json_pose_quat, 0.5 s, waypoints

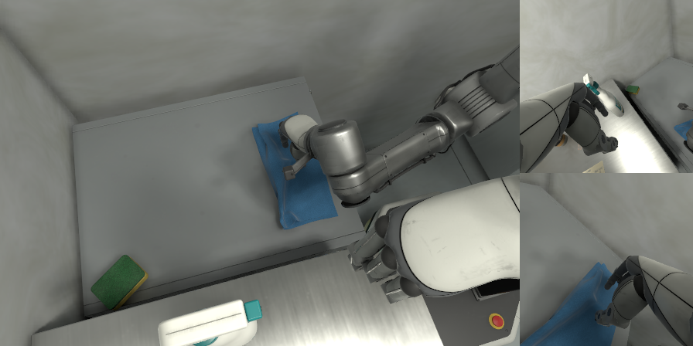R 495 -304 771, 0 1 -100, 15 -99 -1, 28, tips 13 20 134, 17 82 136, 7 47 80, -11 43 72. L 520 5 1152, -1 0 -100, -100 1 1, 28, tips 13 -20 134, 17 -82 136, 7 -47 80, -11 -44 71. Camera 666 41 1504, -11 -40 -91, -97 26 1
{"right": {"position": [0.495, -0.304, 0.771], "rotation": [0.006, -0.997, -0.075, 0.001], "gripper": 0.028, "thumb": [0.013, 0.020, 0.134], "index": [0.017, 0.082, 0.136], "middle": [0.007, 0.047, 0.080], "ring": [-0.011, 0.043, 0.072]}, "left": {"position": [0.520, 0.005, 1.152], "rotation": [0.002, 0.704, -0.710, -0.003], "gripper": 0.028, "thumb": [0.013, -0.020, 0.134], "index": [0.017, -0.082, 0.136], "middle": [0.007, -0.047, 0.080], "ring": [-0.011, -0.044, 0.071]}}

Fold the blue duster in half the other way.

{"right": {"position": [0.494, -0.295, 0.751], "rotation": [0.004, -1.000, 0.003, -0.001], "thumb": [0.014, 0.020, 0.135], "ring": [-0.011, 0.044, 0.071]}, "left": {"gripper": 0.029, "index": [0.016, -0.082, 0.136], "ring": [-0.011, -0.044, 0.072]}}
